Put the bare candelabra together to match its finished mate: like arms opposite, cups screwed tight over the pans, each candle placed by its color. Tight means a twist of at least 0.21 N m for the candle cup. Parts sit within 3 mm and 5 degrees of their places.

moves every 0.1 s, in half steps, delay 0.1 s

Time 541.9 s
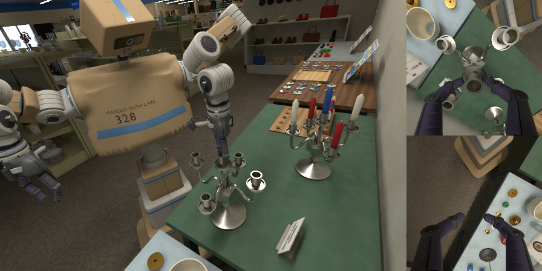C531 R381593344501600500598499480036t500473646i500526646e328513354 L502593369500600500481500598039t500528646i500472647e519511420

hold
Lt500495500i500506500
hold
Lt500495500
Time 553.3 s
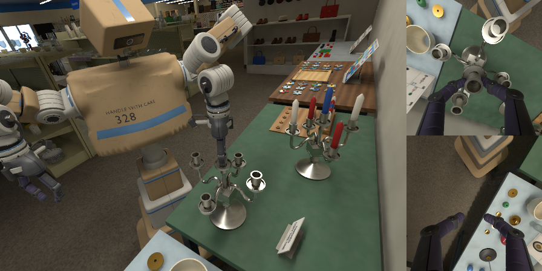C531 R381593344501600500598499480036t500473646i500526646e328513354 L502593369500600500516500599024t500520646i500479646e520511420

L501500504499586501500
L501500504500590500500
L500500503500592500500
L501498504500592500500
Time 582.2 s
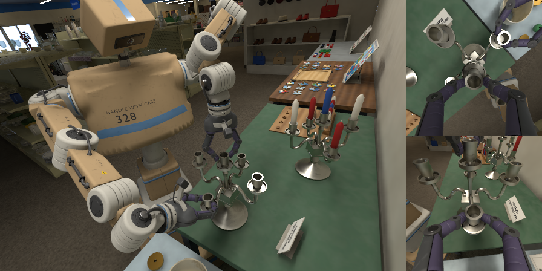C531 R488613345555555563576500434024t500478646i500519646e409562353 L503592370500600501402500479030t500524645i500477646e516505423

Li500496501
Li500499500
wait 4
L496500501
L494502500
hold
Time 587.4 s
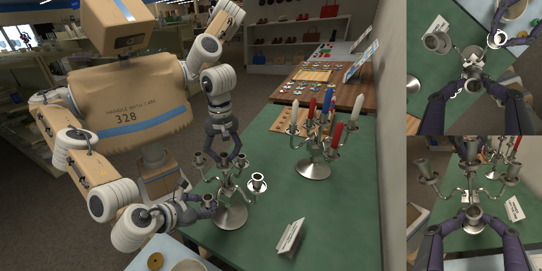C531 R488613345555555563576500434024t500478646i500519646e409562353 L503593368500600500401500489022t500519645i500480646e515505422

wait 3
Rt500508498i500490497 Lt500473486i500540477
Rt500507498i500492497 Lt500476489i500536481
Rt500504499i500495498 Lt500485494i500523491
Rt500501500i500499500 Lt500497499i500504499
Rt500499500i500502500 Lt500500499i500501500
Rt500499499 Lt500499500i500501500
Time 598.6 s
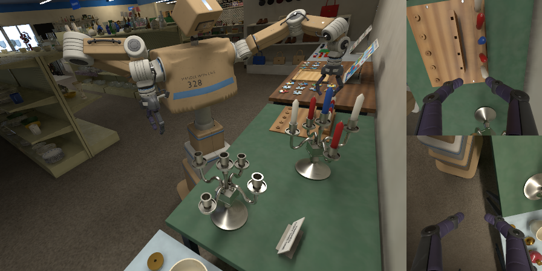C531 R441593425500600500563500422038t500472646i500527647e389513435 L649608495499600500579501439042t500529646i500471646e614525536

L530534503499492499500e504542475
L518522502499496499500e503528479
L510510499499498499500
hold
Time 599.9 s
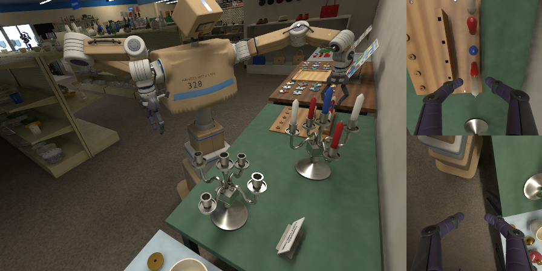C531 R441593425500600500563500422038t500472646i500527647e388513436 L657620495500600499582500443042t500529646i500471646e616536530

L499544501t500500501
L497540503t500495499i500507498
L497534503t500497500i500503500e502534493
L499526501t500493498i500510498
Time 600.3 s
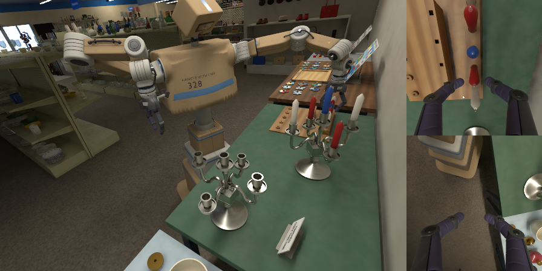C531 R441593425500600500563500422038t500472646i500527647e389513436 L657630495500600500582500443036t500527646i500474646e617542530

L499520501t500501500i500498501
L497512500t500501501i500499501
L496506501t500502501
hold
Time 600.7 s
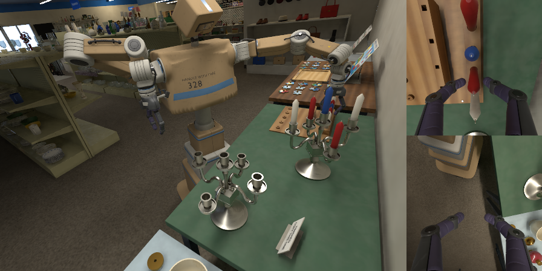C531 R441593425500600500563500422038t500472646i500527647e389513436 L657634495500600500582500443033t500526646i500476646e617546529

hold
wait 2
Lt500495500i500505500
hold
Lt500495500i500505500
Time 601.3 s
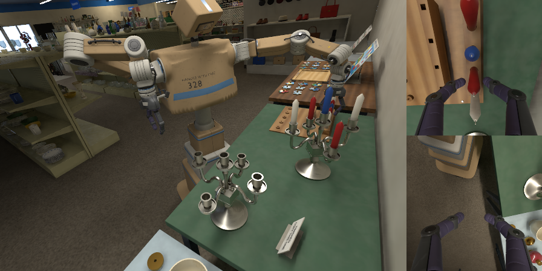C531 R441593425500600500563500422038t500472646i500527647e389513436 L657634495500600499582500443028t500522646i500478647e617546529

Lt500495500i500505500
Lt500495500i500505500
Lt500495500i500505500
Lt500495500i500505500
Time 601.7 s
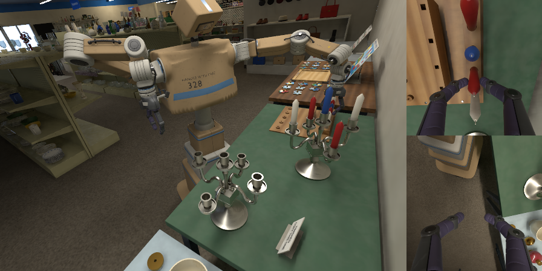C531 R441593425500600500563500422038t500472646i500527647e389513436 L657634495500600499582500443019t500518646i500482647e617546529

Lt500497499i500505498
Lt500493497i500512495
Lt500489495i500518492
Lt500488495
Lt500488495i500518493
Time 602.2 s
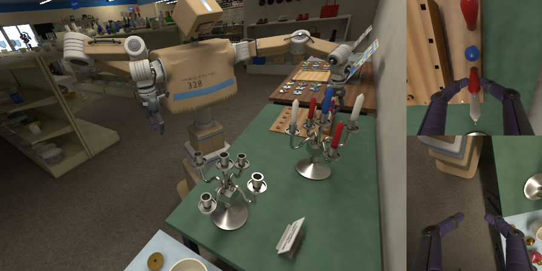C531 R441593425500600500563500422038t500472646i500527647e389513436 L657634495500600499582500443016t500516646i500484646e617546529

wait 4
L497496503
hold
hold
hold
L497492503
L497488503
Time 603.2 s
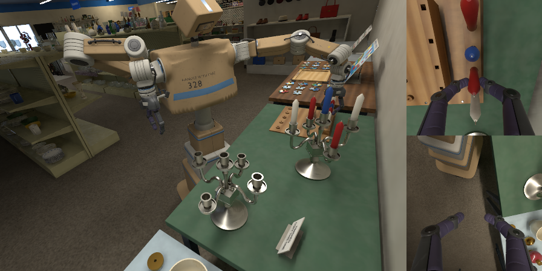C531 R441593425500600500563500422038t500472646i500527647e389513436 L657634495500600499582500443015t500516646i500484646e617546529

L497480503
L496472501
L494458503
L494448503
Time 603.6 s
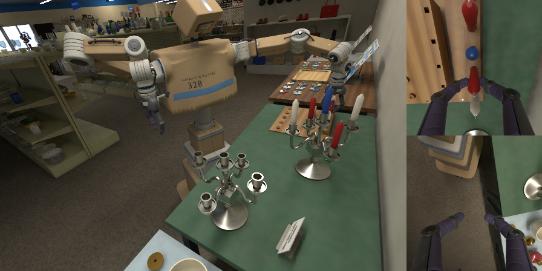C531 R441593425500600500563500422038t500472646i500527647e389513436 L657631495500600499582500443015t500516646i500484646e617544530

L488440508
L481434515
L468428521
L458422525500498500500
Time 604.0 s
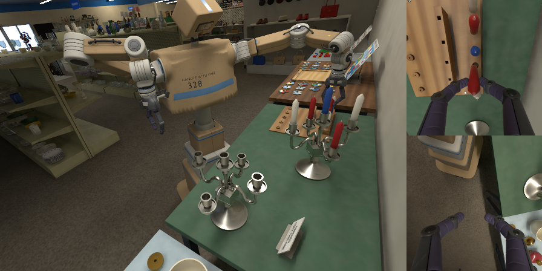C531 R441593425500600500563500422038t500472646i500527647e389513436 L656620496500600499582499443015t500516646i500484646e617538534

L446424521501492501500
L437432514501482501500
L429438505501474501500
L422442500501466501500
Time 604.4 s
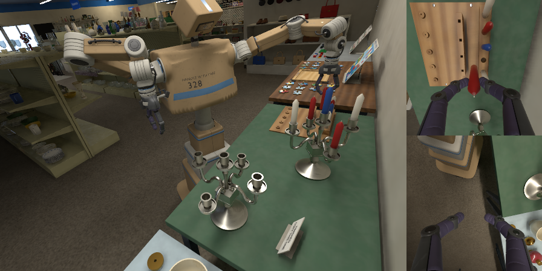C531 R441593425500600500563500422038t500472646i500527647e389513436 L646605500501600499586499448015t500516646i500484646e617529545

L421446496501464501500
L420446494501462501500
L421446496500462503500
L421446496501462504500
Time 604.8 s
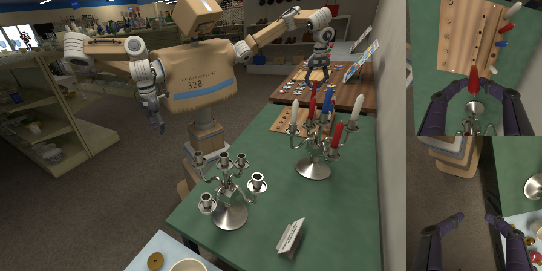C531 R441593425500600500563500422038t500472646i500527647e389513436 L631594499501600499596498471015t500516646i500484646e613519550

L418444495501462504500
L421446496501464501500
L421446496501464501500
L421446496500462503500
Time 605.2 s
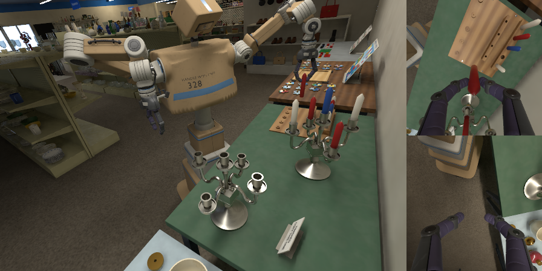C531 R441593425500600500563500422038t500472646i500527647e389513436 L615583498501600499600499497015t500516646i500484646e608510552

L420446494500462503500
L422450494500464503500
L432456496501470504500
L446464497501476504500
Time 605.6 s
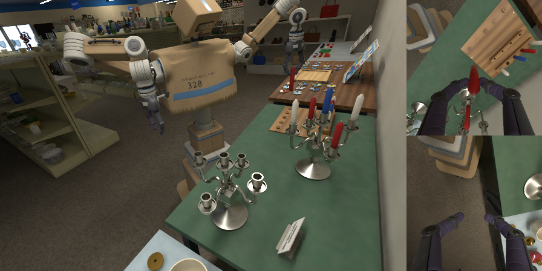C531 R441593425500600500563500422038t500472646i500527647e389513436 L599573497502600499597499523015t500516646i500484646e602503551

L462474496500482503500
L477484499500490503500
L490492501
hold
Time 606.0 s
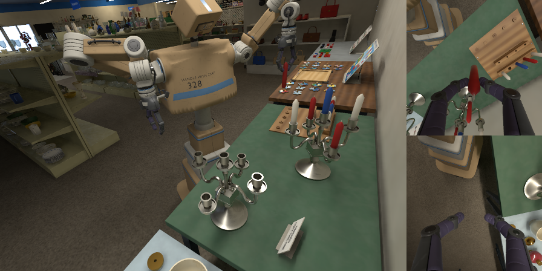C531 R441593425500600500563500423038t500472646i500527647e389513436 L591568496501600499593500536015t500516646i500484646e598499550

hold
L497498503500498500500
hold
L499498501500500500500 B501499500
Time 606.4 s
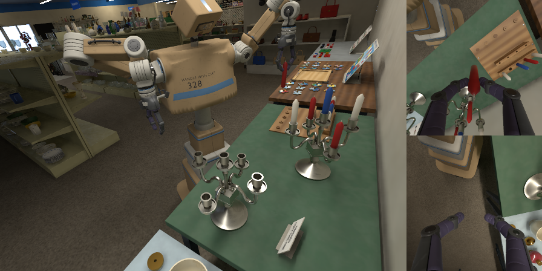C531 R441593425500600500563500422038t500472646i500527647e389513436 L591567496500600499593500536015t500516646i500484646e598499550

B504493499
L499498501 B509484497
B514475496
B519466495
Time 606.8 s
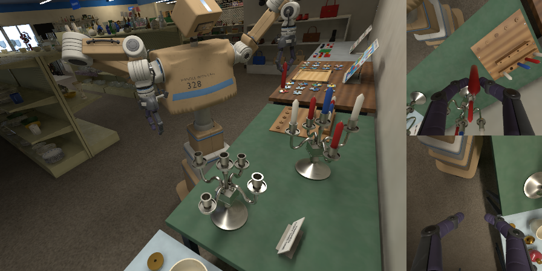C531 R439593423500600500563500422038t500472646i500527647e387513433 L589568493500600499593501536015t500516646i500484646e596499546

B524459493
B527453492
B530446491
B532442491
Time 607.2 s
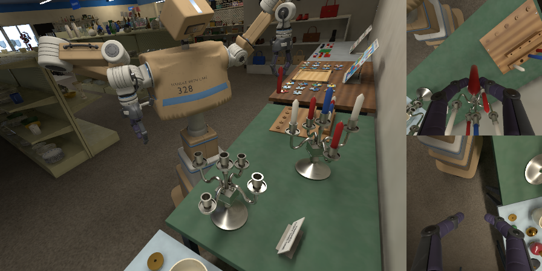C531 R427593408500600500561500421038t500472646i500527647e374513419 L578567475500600499594500534015t500516646i500484646e586499529

B535439490
B535438490
B536437490
B535438490
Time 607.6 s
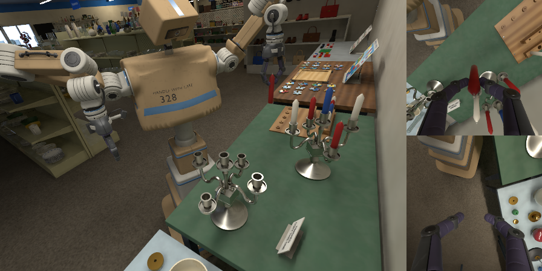C531 R407593386500600500559500419038t500472646i500527647e356513399 L560567449500600500595500531015t500516646i500484646e570499503

B534440490
B532444490
B529448491
B525456493
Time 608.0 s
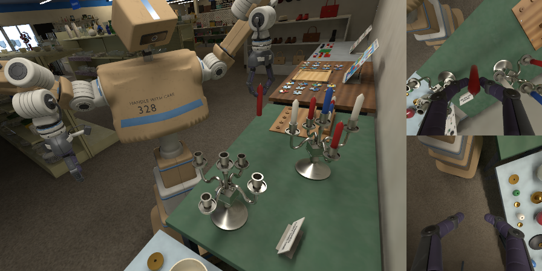C531 R387593364500600500557500418038t500472646i500527647e336513379 L542567423500600500596500529015t500516646i500484646e554499477

B521462494
B517470495
B512479497
B508487498
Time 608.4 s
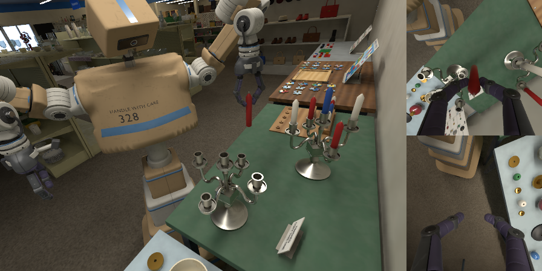C531 R373594351500600500555500417038t500472646i500527647e323513367 L529567407500600500596500527015t500516646i500484646e543499460

hold
hold
hold
hold
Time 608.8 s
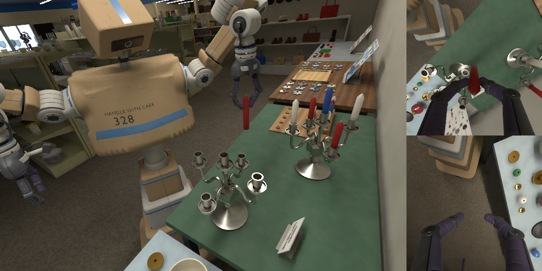C531 R371593348500600500555500417038t500472646i500527647e320513364 L527567404500600500596500527015t500516646i500484646e540499457

hold
L490498495500498500500
L482496489500494500500
L467496478500486500500e476480479
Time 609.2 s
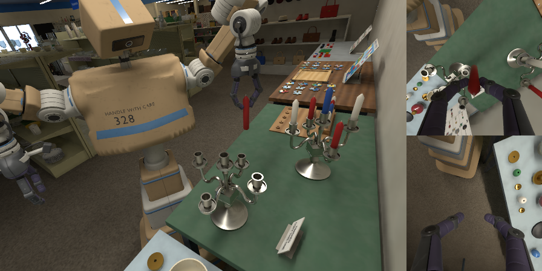C531 R371593348500600500555500417038t500472646i500527647e320513364 L526567403500600500596500527015t500516646i500484646e540499456

L454496466500480500500e466476468
L439494456500476500500e463480453
L431494449499474501500e462486443
L428494449499472501500
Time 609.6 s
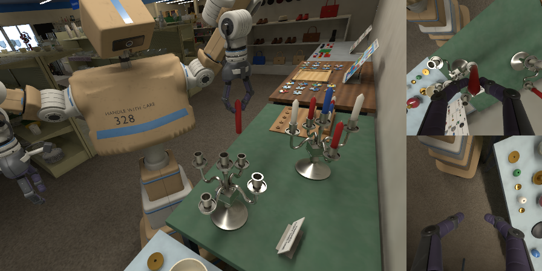C531 R371593348500600500555500417038t500472646i500527647e320513364 L518567396500600500592500539015t500516646i500484646e534495449

L428494449499470501500
L428496446499470501500
L431498444499472501500
L440502439499472501500
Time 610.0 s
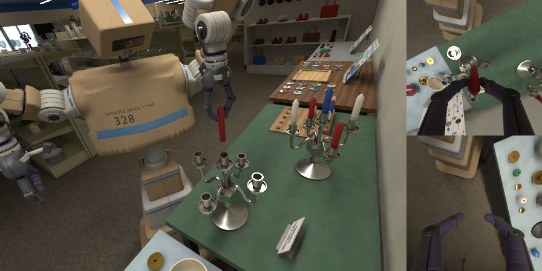C531 R371593348500600500555500417038t500472646i500527647e320513364 L503566385500600500582499558015t500516646i500484646e525493436

L451506434499472501500
L459512427499472501500
L465514424497472500500
L473520425497476500500
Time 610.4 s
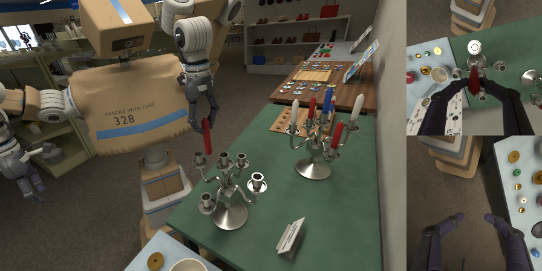C531 R371593348500600500555500417038t500472646i500527647e320513364 L491568371500600501569499573015t500516646i500484646e513495422

L483524430497484500500
L489530434497490500500
L495534440497494500500
L500536455497496500500
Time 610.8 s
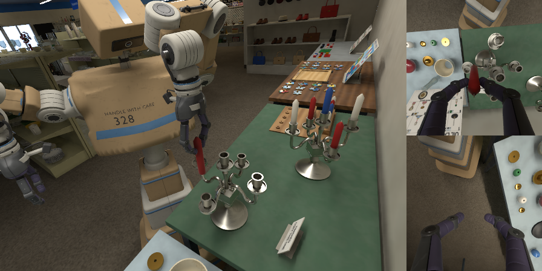C531 R371593348500600500555500417038t500472646i500527647e320513364 L486573355500600501558499581015t500516646i500484646e500502410

L502536469
L504530483
L503524495
L501514501
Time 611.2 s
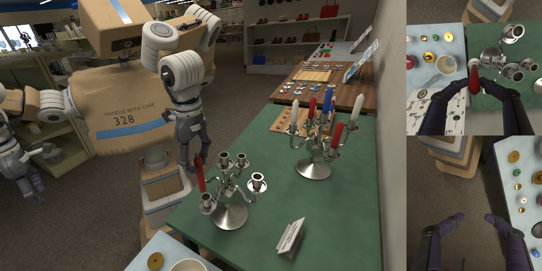C531 R371593348500600500555500417038t500472646i500527647e320513364 L486581347500600500557500582015t500516646i500484646e496508404

L501508504
L501502504
hold
hold
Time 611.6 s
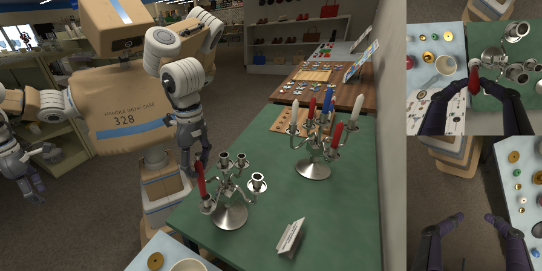C531 R371593348500600500555500417038t500472646i500527647e320513364 L486583347500600500557500582015t500516646i500484646e498509403

hold
hold
hold
L504500504
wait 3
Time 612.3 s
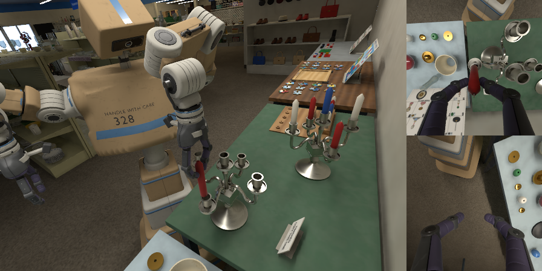C531 R371593348500600500555500417038t500472646i500527647e320513364 L486584347500600499557500582015t500516646i500484646e498510403

L503498506
L505500506
L507502505
L507506505
L504506504
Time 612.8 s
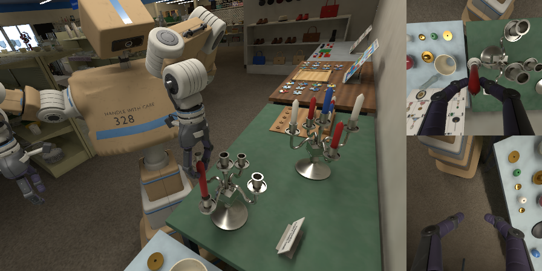C531 R371593348500600500555500417038t500472646i500527647e320513364 L487584347500600499557500582015t500516646i500484646e499510403

L501506504e499500499
L501506504
L501504504
L501506504
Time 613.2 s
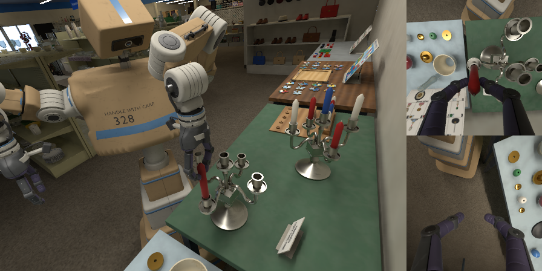C531 R371593348500600500555500417038t500472646i500527647e320513364 L487586347500600500557500582015t500516646i500484646e500509403

L501506504
L501506504
L501508504
L501508504
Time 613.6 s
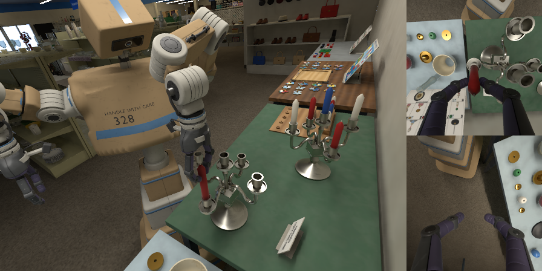C531 R371593348500600500555500417038t500472646i500527647e320513364 L487588347500600499557500582015t500516646i500484646e501510403

L501508504
L501506504
L501506504
L501506501
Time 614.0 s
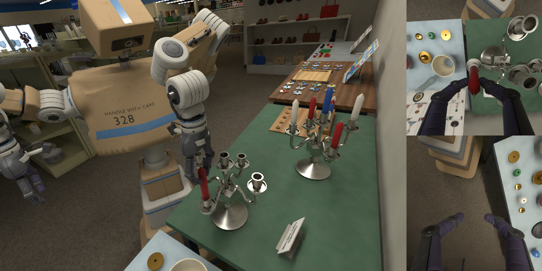C531 R371593348500600500555500417038t500472646i500527647e320513364 L487590347500600500557500582015t500516646i500484646e502511403

L501508501
L501508504
L500506506
L501504504
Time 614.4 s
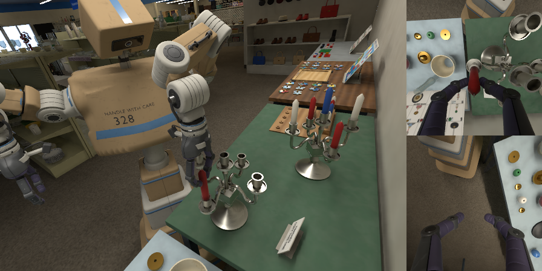C531 R371593348500600500555500417038t500472646i500527647e320513364 L487592347500600500557500582015t500516646i500484646e502512402

L501502504
L501502504
L501502504
hold
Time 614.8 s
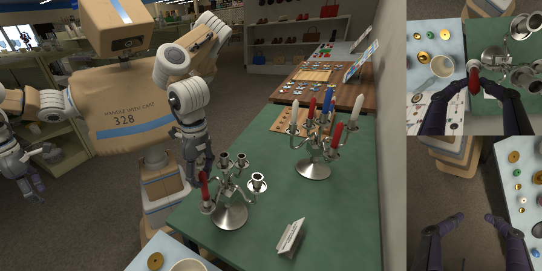C531 R371593348500600500555500417038t500472646i500527647e320513364 L487593347500600499557500582015t500516646i500484646e503513402

L501500504
L501502504
hold
L501498504
hold
L501498501
hold
L501498504
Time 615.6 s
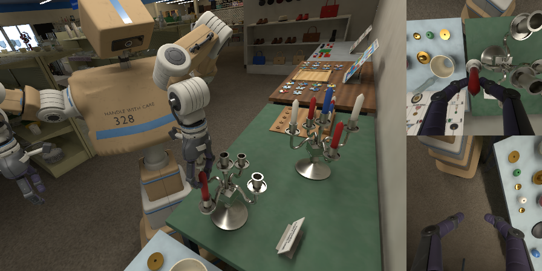C531 R371593348500600500555500417038t500472646i500527647e320513364 L487593347500600499557500582015t500516646i500484646e503513402

hold
Lt500492497i500512496
Lt500498499i500503499
Lt500502500i500499500
Lt500503500i500497500
hold
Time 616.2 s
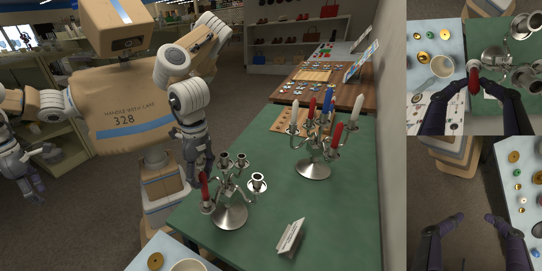C531 R371593348500600500555500417038t500472646i500527647e320513364 L487593347500600499557500582017t500517646i500483647e503513402

hold
Lt500506500i500494500
Lt500506500i500494500
hold
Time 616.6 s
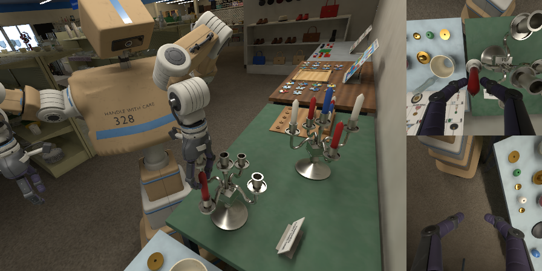C531 R371593348500600500555500417038t500472646i500527647e320513364 L487593347500600499557500582023t500520646i500480647e503513402

Lt500503500
hold
hold
hold
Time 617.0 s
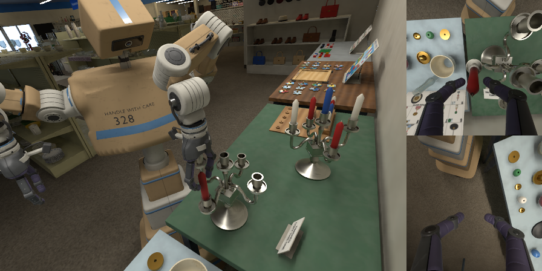C531 R371593348500600500555500417038t500472646i500527647e320513364 L487593347500600499557500582034t500525646i500475647e503513402

L500494503t500501500i500499500
L501488501t500503500i500497500
L503478503
L501466504
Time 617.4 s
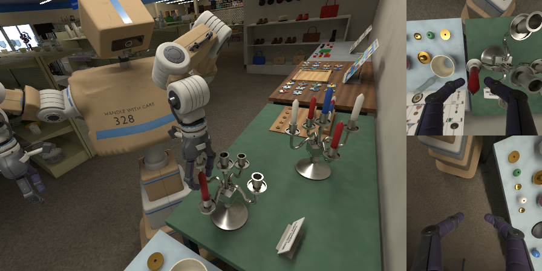C531 R371593348500600500555500417038t500472646i500527647e320513364 L487592347500600499557500582037t500527646i500474647e502513402

L501450504
L503442506
L506444513500506500500
L513456523500514500500
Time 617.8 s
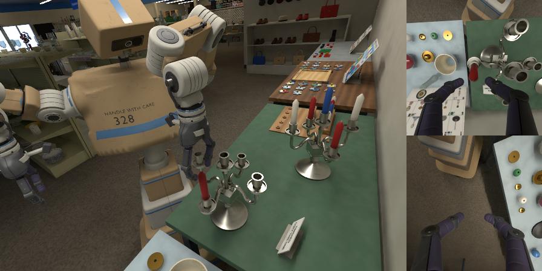C531 R371593348500600500555500417038t500472646i500527647e320513364 L488582347500600499557501582040t500529646i500472647e499509404

L522470534500524500500
L528484540500532500500
L530490546501536501500
L530490548501536501500
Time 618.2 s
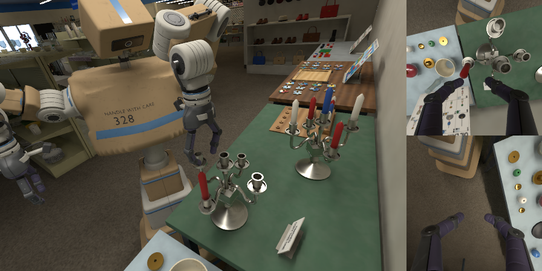C531 R371593348500600500555500417038t500472646i500527647e320513364 L492577354500600499571501570040t500529646i500472647e503503409

L531490550501536499500
L530492548501536499500
L529490547501536499500e529480538
L530490548500536500500e528482540
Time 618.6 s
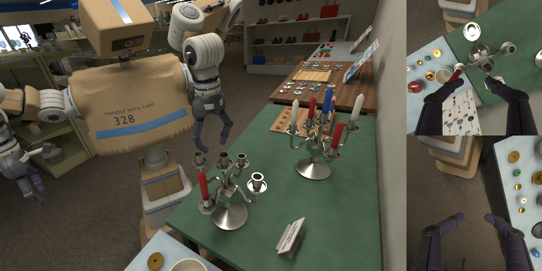C531 R371593348500600500555500417038t500472646i500527647e320513364 L498575363500600499587500549040t500529646i500472647e512499417

L530492548501536501500e532490536
L534494550501538501500e538498533
L537494553501538499500e540498536
L538498555501536499500e537496542
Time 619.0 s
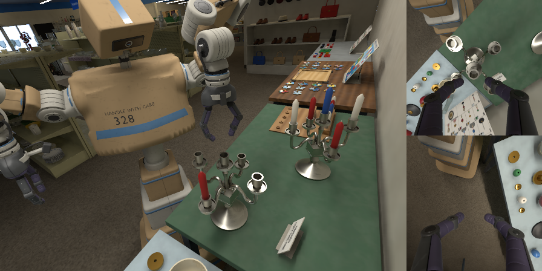C531 R371593348500600500555500417038t500472646i500527647e320513364 L505574372500600499597501524040t500529646i500472647e520496426

L537498556500536500500e536498543
L539500559500536500500e543508542
L539500559501534499500e542510541
L541500557501534499500e534506544
